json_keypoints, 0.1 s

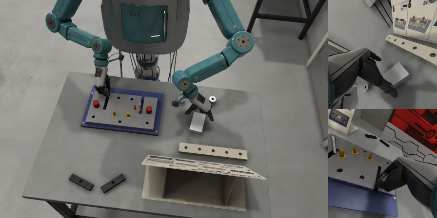R 327 -170 63, 11 19 -98, 94 -34 3, 0, tips 16 36 124, 16 55 126, 7 45 63. L 443 264 83, 0 0 -100, -25 -97 0, 72, tips 15 12 123, 15 -105 124, 7 -44 74. Base. Camera 1126 83 1180, -54 1 -84, -3 100 4
{"right": {"points": [314.4, -192.9, 180.2, 317.9, -166.2, 62.8, 336.7, -173.0, 63.5], "thumb": [16.0, 35.5, 124.2], "index": [16.4, 55.2, 125.7], "middle": [6.6, 44.7, 62.8]}, "left": {"points": [442.7, 263.3, 202.7, 431.6, 219.2, 82.5, 454.9, 307.9, 82.8], "thumb": [15.0, 12.3, 122.9], "index": [15.1, -105.2, 123.9], "middle": [6.6, -43.5, 74.3]}, "base": [0.0, 0.0, 0.000]}

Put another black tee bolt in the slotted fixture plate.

{"right": {"points": [317.4, -194.0, 180.2, 320.7, -167.3, 62.8, 339.6, -174.1, 63.6], "thumb": [16.9, 43.7, 122.0], "index": [17.4, 48.4, 123.3], "middle": [6.6, 44.8, 62.7]}, "left": {"points": [442.5, 263.3, 202.7, 431.4, 219.2, 82.5, 454.7, 307.8, 82.8], "thumb": [15.1, 11.9, 123.3], "index": [15.2, -105.3, 124.1], "middle": [6.6, -43.5, 74.4]}, "base": [0.0, 0.1, 0.000]}
